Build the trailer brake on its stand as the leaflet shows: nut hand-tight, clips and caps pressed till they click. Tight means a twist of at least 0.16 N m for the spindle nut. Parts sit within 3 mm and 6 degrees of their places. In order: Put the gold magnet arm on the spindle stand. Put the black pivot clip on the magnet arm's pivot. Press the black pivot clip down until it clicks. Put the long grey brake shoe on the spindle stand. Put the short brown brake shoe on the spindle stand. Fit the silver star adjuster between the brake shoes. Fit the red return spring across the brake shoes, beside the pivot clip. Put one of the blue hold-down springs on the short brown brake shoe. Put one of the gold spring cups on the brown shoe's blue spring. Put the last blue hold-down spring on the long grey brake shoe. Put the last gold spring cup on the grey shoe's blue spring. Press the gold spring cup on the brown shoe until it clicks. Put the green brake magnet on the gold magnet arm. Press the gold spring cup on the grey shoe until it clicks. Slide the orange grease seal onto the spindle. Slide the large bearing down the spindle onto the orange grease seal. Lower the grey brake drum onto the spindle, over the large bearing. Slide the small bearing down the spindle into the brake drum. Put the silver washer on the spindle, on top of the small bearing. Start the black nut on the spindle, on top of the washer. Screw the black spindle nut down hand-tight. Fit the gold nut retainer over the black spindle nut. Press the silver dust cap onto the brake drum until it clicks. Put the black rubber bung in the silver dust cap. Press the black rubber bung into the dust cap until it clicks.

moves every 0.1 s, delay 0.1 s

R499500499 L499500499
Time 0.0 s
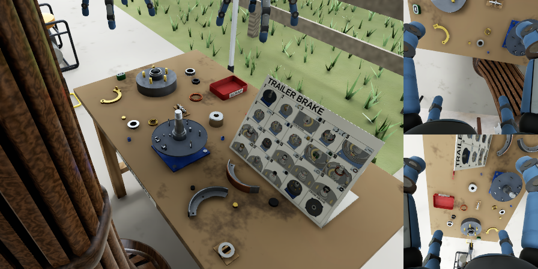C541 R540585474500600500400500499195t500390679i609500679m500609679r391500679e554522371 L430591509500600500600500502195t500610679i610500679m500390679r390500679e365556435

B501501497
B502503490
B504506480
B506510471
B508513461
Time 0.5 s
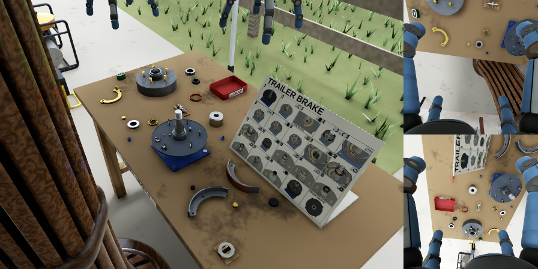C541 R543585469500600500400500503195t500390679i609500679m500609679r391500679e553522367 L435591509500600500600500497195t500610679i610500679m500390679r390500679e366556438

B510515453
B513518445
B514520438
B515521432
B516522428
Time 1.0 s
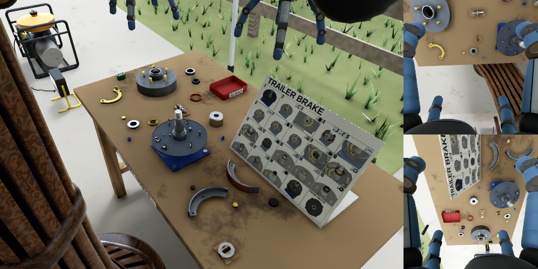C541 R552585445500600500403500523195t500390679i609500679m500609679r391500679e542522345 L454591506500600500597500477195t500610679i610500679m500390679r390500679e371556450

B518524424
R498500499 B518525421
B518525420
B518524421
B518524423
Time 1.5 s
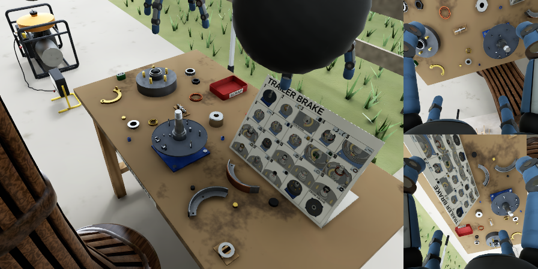C541 R557585408500600500414500551195t500390679i609500679m500609679r391500679e518522316 L481591496499600500586500449195t500610679i610500679m500390679r390500679e385556466

B517523426
B515522430
B514520436
B513518442
B511516449
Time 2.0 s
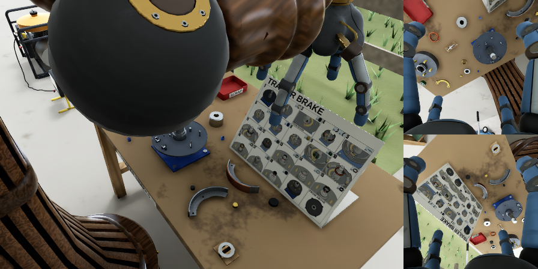C541 R551585375500600500430500572195t500390679i609500679m500609679r391500679e489522296 L501591480499600500570501428195t500610679i610500679m500390679r390500679e402556476

B509514457
B507511466
B505507476
B503504486
hold
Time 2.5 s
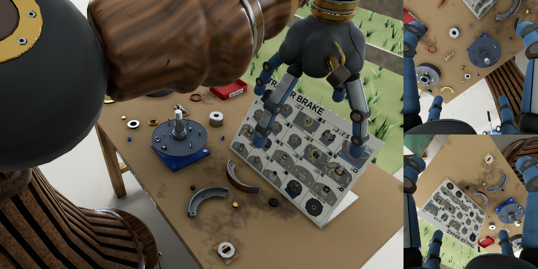C541 R546585360500600500441500580195t500390679i609500679m500609679r391500679e471522288 L510591470499600500560500420195t500610679i610500679m500390679r390500679e412556480

hold
hold
hold
R498503501 L498503500
R498509500e500509500 L498509500e501508500
R498516500e500517500 L498516500e501517500
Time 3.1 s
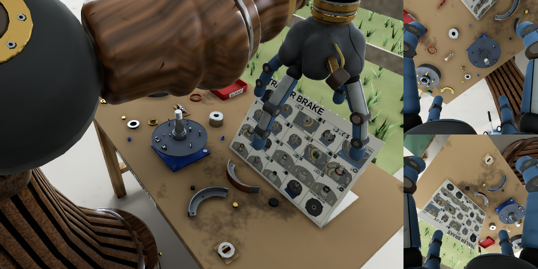C541 R545586359500600500441500581195t500390679i609500679m500609679r391500679e470523288 L510592469500600500559500419195t500610679i610500679m500390679r390500679e412556480

R499522500e500521500 L499522500e501521500
R499526500e500522501 L499527500e499521500
R498524500e499522501 L498525501e499521500
R498519500e500520500 L498520501e500520500
R498519500e501519500 L498519500e501519500
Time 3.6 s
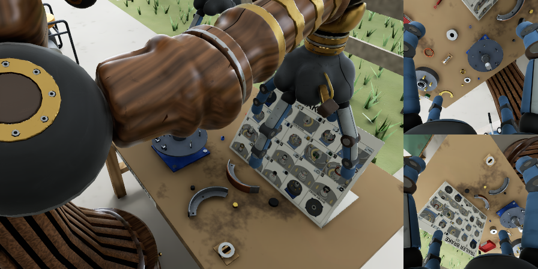C541 R545598359499600500441500581195t500390679i609500679m500609679r391500679e469534288 L510604469499600500559500420195t500610679i610500679m500390679r390500679e412566480

R498520500e501520500 L498520500e501520500
R499520500e501521500 L498521500e501521500
R499520500e501521500 L499521500e501521500
R498520501e501521500 L498520500e501520500
R498515501e501519499 L498515500e502519500
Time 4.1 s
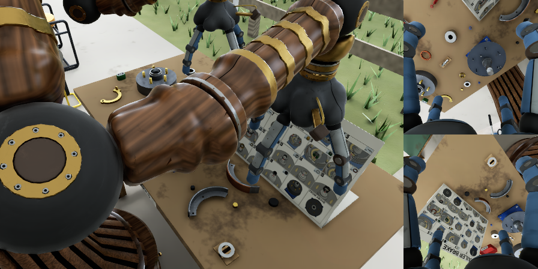C541 R546609359500600500441500581195t500390679i609500679m500609679r391500679e470545288 L510615469499600500559500419195t500610679i610500679m500390679r390500679e412578480

R498507500 L498507500
hold
hold
L498502501
hold
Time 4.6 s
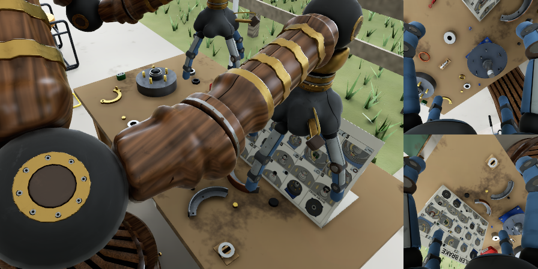C541 R545612359500600500441500581195t500390679i609500679m500609679r391500679e470550288 L510618469500600500559500419195t500610679i610500679m500390679r390500679e412583480

Lt500499500i499500500m500501500r501500500
R498501501 L497501501500501500500t500493500i493500500m500507500r507500500
R496502500 L495502502500504500500t500488500i488500500m500512500r512500500e498502507
R493503499 L491503504500507500500t500489500i489500500m500511500r511500500e495503513
R491503499 L488503506500510500500t500492500i489500500m500511500r511500500e491503514
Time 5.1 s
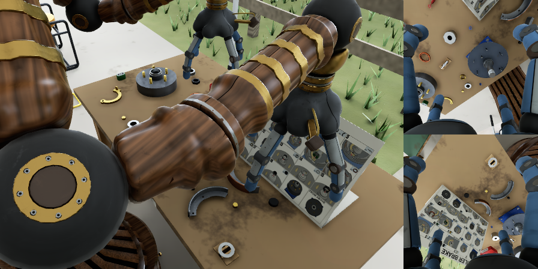C541 R545613359500600500441500581195t500390679i609500679m500609679r391500679e469550288 L509619470499600500557501418185t500602679i602500679m500398679r398500679e412583481

R489505499 L485504507500513500500t500495500i489500500m500511500r511500500e488503514
R487507498 L482506509500515500500t500495500i489500500m500511500r511500500e485505513
R485508497 L481506509499517500500t500494500i496500500m500504500r504500500
R484508496 L481507509499517500500t500493500i496500500m500503500r504500500e484506509
R482510496 L481507509500517500500t500500501i494500500m500506500r506500500
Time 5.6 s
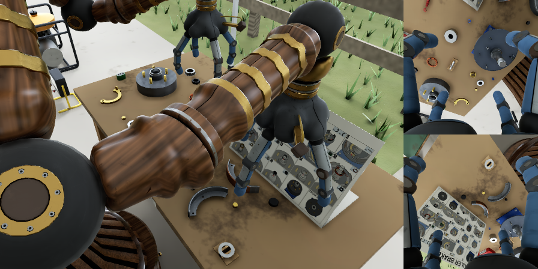C541 R539616358500600500441500581195t500390679i609500679m500609679r391500679e464552287 L502621474500600500534500406158t500591679i587500679m500413679r413500679e404586488

R480511496 L480506510500517501500t500503500i500500499m500500499r500500499e484504510
R478511496 L480506509500517501500t500498500i500500499m500501500r499500500
R478511496 L481506510500517500500t500492499i491500500m500509500r509500500e484504508
R478512496 L481506509500517500500t500498499i500500501m500500501r500500501
R478512496 L481506511500517501500t500499500m500498500r498500500e484504504
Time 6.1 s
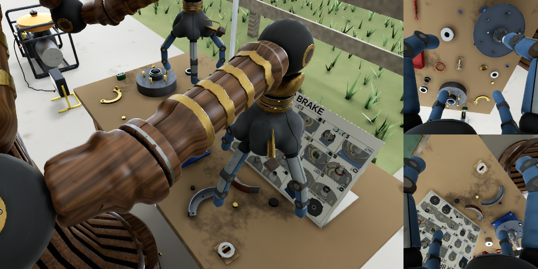C541 R529622356500600500441500581195t500390679i609500679m500609679r391500679e454553284 L492624479500600500501500400149t500586679i583500678m500417679r417500679e394589492

R479511496 L481507510500517501500i505500500r495500500
R479511496e476508501 L481507510500517501500t500499500e483505500
R479512496e470516507 L481506510500517500500
R479511496e472513506 L480506510500516500500e482505499
R479511496 L480506509500516501500
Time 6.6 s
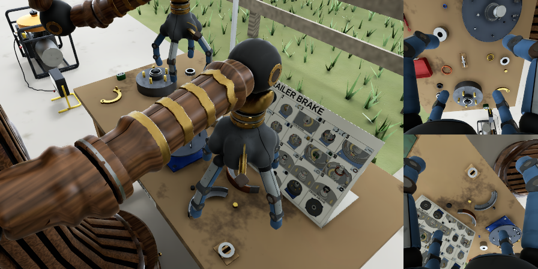C541 R518628354500600500441500581195t500390679i609500679m500609679r391500679e440557284 L482628485500600500468500405150t500585679i585500679m500416679r415500679e384592492

R479512496 L481506510501517501500e484505496
R479512495 L482506509501517500500
R479511496 L481506509500517500500e484505491
R479511496e477502501 L481506509500517501500
R479512496e470508508 L481507511500517501500
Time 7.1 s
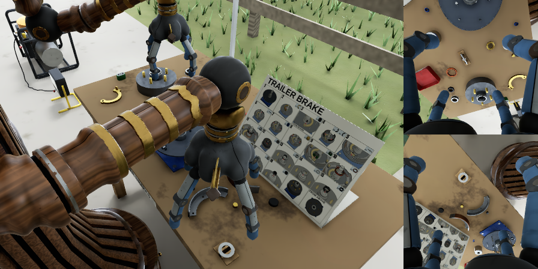C541 R507634352500600500441500581195t500390679i609500679m500609679r391500679e429557284 L472631490501600500439501421150t500585679i585500679m500416679r415500679e374595488

R479512496e471506507 L481507510500517501500e487504478
R479511496 L480507509501517501500
R478511496 L481507509501517500500
R479512495 L482506509501517500500
R479512495e476499503 L482506509501516501500e502499455
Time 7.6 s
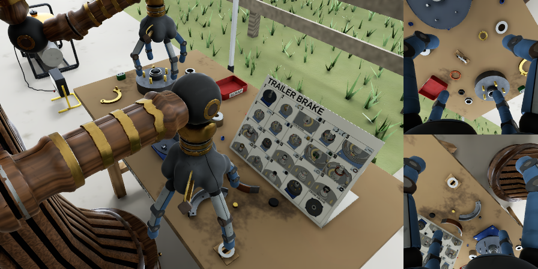C541 R496640350500600500441500581195t500390679i609500679m500609679r391500679e415558285 L463634496501600500416501446150t500585679i585500679m500416679r415500679e367598471

R479512496e469505511 L481507509501516501500
R479511497 L480508510501517501500
R479511496e479496502 L479508509501517501500
R479512496 L480507509501517501500
R479512496500501500500e477497505 L481506509501517501500
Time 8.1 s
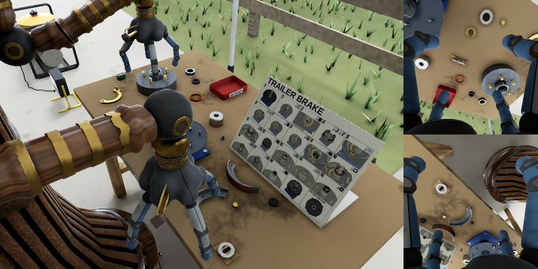C541 R485647347500600500441500581195t500390679i609500679m500609679r391500679e402557288 L453637501501600499403501476150t500585679i585500679m500416679r415500679e366597452

R479512496e471501512 L481507510501517501500
R480511496e473500511 L481507510500517501500
R480511496 L481506510500517500500
R480512496 L481506510501517500500
R481512496e480495506 L481507509501516501500
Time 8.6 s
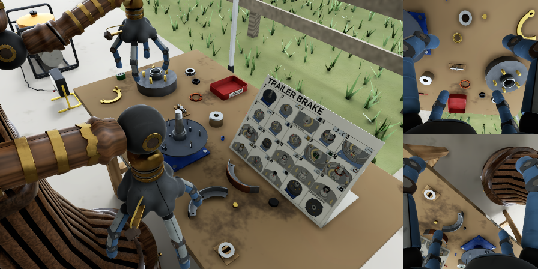C541 R474653345500600500441500581195t500390679i609500679m500609679r391500679e389555292 L443640507501600499400501510150t500585679i585500679m500416679r415500679e363596446

R482510496e474501515 L482507509500516501500
R484509498e477501514 L482506510500517501500
R486508499 L482507510500517500500
R488506498 L484506509500515500500
R491505497 L486505507500513501500
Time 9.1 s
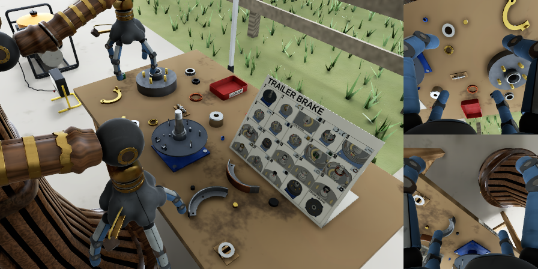C541 R464658344500600500441500581195t500390679i609500679m500609679r391500679e378554296 L433643512500600500409501541150t500585679i585500679m500416679r415500679e359596443

R493505498 L489504505501510501500
R495504500 L493503504501506500500
L496502503500503500500
R499501500
hold
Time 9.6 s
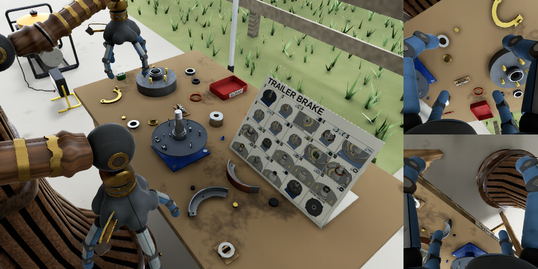C541 R461660343500600500441500581195t500390679i609500679m500609679r391500679e376552296 L428644515500600500417500556150t500585679i585500679m500416679r415500679e357595442

hold
L500501500
hold
L500502500
R500502500
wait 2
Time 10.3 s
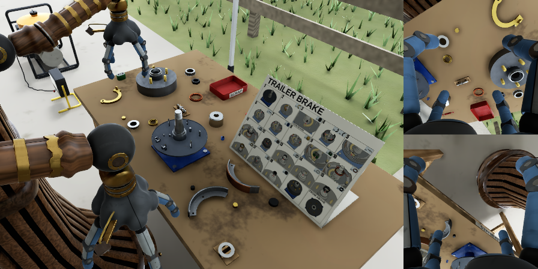C541 R461660343500600500441500581195t500390679i609500679m500609679r391500679e376552296 L428645515500600500417500556150t500585679i585500679m500416679r415500679e357595442

hold
Lt500502500i506500500m500498500r494500500
R499501501 Lt500509501i520500498m500491501r480500498
Lt500516502i543500491m500482501r458500491
Lt500520500i544500486m500479500r457500487
Lt500512500i537500482m500484499r462500482
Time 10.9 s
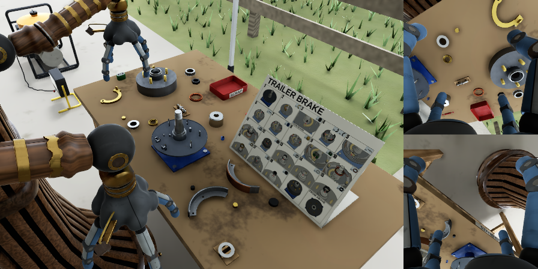C541 R461660343500600500441500581195t500390679i609500679m500609679r391500679e376552296 L428645515500600500417500556177t500598680i617500675m500402680r384500675e357595442

Lt500509499i521500486r478500485
Lt500505499i511500491
Lt500502499i505500496r496500496
Lt500498500m500502500r496500496
L498502501500502500500t500492500m500507500
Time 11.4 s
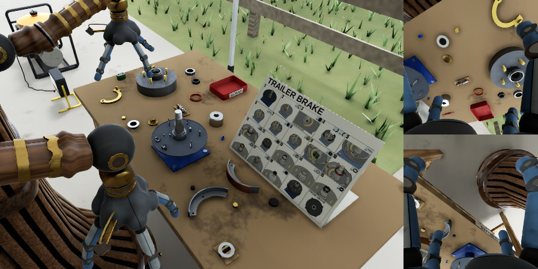C541 R461660343500600500441500581195t500390679i609500679m500609679r391500679e376552296 L428645515500600500417500556195t500610679i646500657m500390679r359500662e357595442

L496504503500504500500t500488500m500512500
L494506505500507500500t500489500m500511500
L491507507500510500500t500492500m500511500
L488509510500513500500t500495500m500511500
L487511512500516500500t500495500m500511500
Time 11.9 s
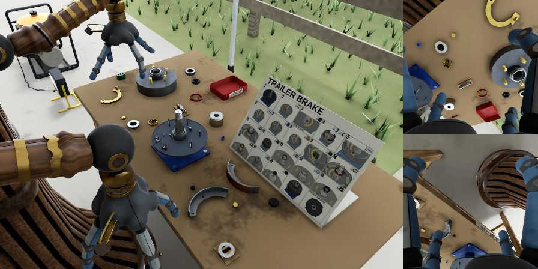C541 R461660343500600500441500581195t500390679i609500679m500609679r391500679e376552296 L425647517500600500425500566169t500595679i646500657m500406679r359500662e356595442

L486511512500517500500t500494500m500511500e498500499
L485511511500517500500t500493500m500511500
L485512512500517500500t500492500m500510500
L485511512500518500500t500492500m500504500
L486511512501517500500t500492500m500504500
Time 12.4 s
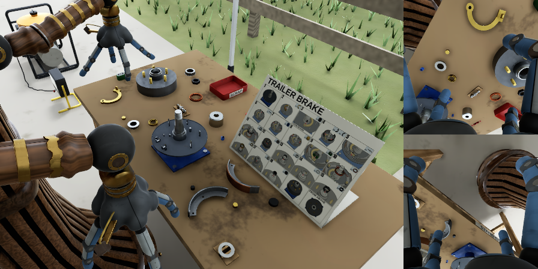C541 R461660343500600500441500581195t500390679i609500679m500609679r391500679e376552296 L417653524500600499451501587142t500584679i646500657m500423679r359500662e355596443

L486511512501517500500t500492500
L486511511500517500500t500501500i499500501m500507500
L486511512500517500500i499500500m500500499
L486511512500517500500t500498500m500499500
L486511512500517500500t500495499i501500499m500498500
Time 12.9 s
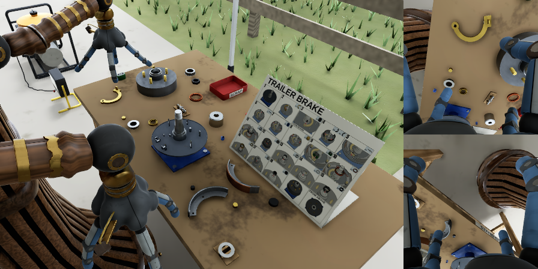C541 R461660343500600500441500581195t500390679i609500679m500609679r391500679e376552296 L410659530500600499483501599134t500581679i644500659m500427679r359500662e352596445

L485510512501517500500t500499499m500501500
L485510512501517500500t500492499i502500498m500515499r497500497
L486512511500517500500t500498500i504500496m500499500e500500502
L487513511500517500500m500496500r494500495
L488518510501514500500
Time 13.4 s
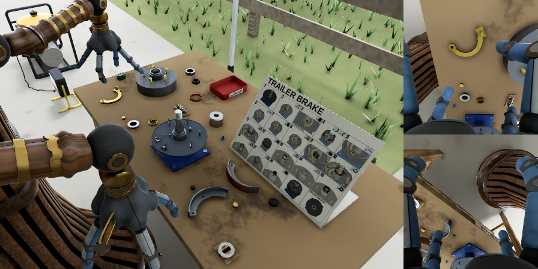C541 R461660343500600500441500581195t500390679i609500679m500609679r391500679e376552296 L402664537500600499517501599123t500573679i642500661m500430679r361500664e351596447

L491523507501511500500i503500497r493500493
L493526504500507500500t500501500i503500497r497500497
L496528502500504500500r498500498
L498524502i503500497r497500497
L499517501r496500496
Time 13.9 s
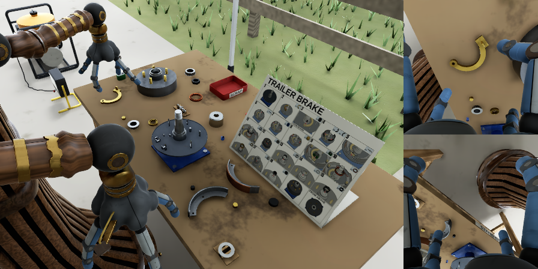C541 R461660343500600500441500581195t500390679i609500679m500609679r391500679e376552296 L398677540500600499533501594130t500575679i641500662m500425679r357500660e351597449

L500510500501500500500i503500497
Li503500497
Li503500497r497500497
Li503500497
Lt500499500i508500493m500501500
L499503500t500497500i508500493m500505500
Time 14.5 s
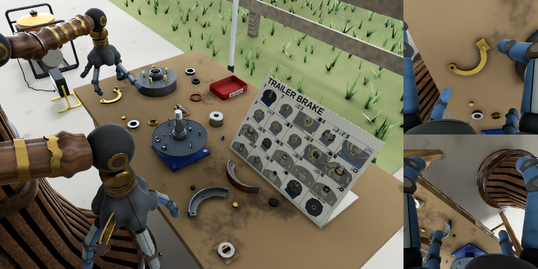C541 R461660343500600500441500581195t500390679i609500679m500609679r391500679e376552296 L398680540500600500533500594130t500575679i637500665m500425679r358500661e351597449

L499506500t500499500i508500493m500501500
L500509500t500496500m500506500
L500512500t500499500m500501500r497500497
L500517500i505500496
L500519500m500498500
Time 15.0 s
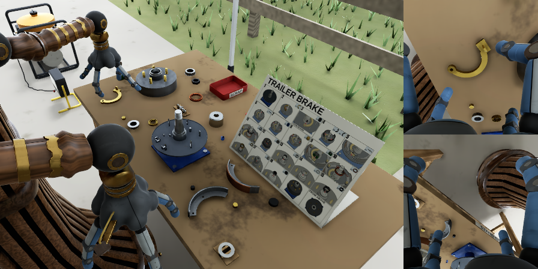C541 R461660343500600500441500581195t500390679i609500679m500609679r391500679e376552296 L398684540500600500533500594122t500571679i643500660m500430679r358500661e351597449

L500518499i502500498r497500497
L500516499r497500497
L500512499r497500497
L500509499r497500497
L499505500r497500497
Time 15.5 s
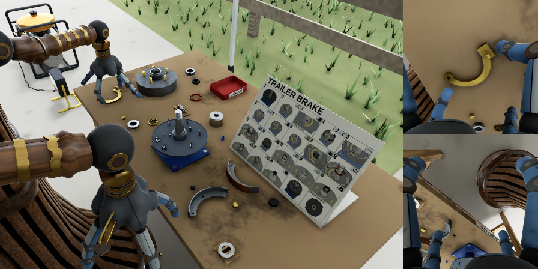C541 R461660343500600500441500581195t500390679i609500679m500609679r391500679e376552296 L398692540500600500533500594124t500572679i646500658m500428679r361500664e351597451

hold
Lr495500496
Lr494500495
Lr495500496
L500502500r495500496
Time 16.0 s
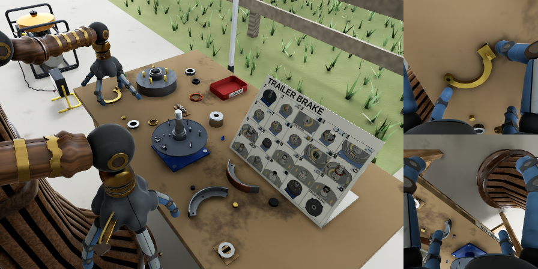C541 R461660343500600500441500581195t500390679i609500679m500609679r391500679e376552296 L398693540500600500533500594124t500572679i646500658m500428679r361500663e351597451

L500503500r495500496
L500503500r495500496
L500503500
hold
L500502500r498500498e504501499
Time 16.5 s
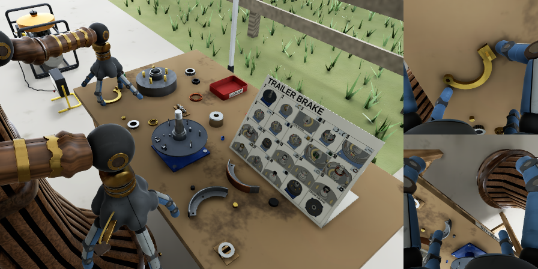C541 R461660343500600500441500581195t500390679i609500679m500609679r391500679e376552296 L398694540500600500533500594124t500572679i646500658m500428679r355500659e351597451

L500503500
L500503500
L500503500
L500501500
hold
